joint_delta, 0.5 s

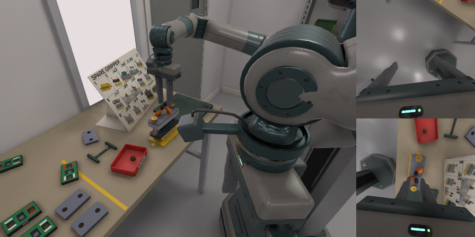R joints 104 31 -92 99 -78 93 14, 601 -127 176, 0 0 -100, 81 -58 0, 34. L joints -14 124 24 113 123 -83 32, 462 429 276, 0 0 -100, 0 -100 0, 128. Torso joints 605. Base. Camera 563 588 604, -2 -81 -59, -100 3 -1

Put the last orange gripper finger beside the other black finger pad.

R539479525516546528545594 B500500500
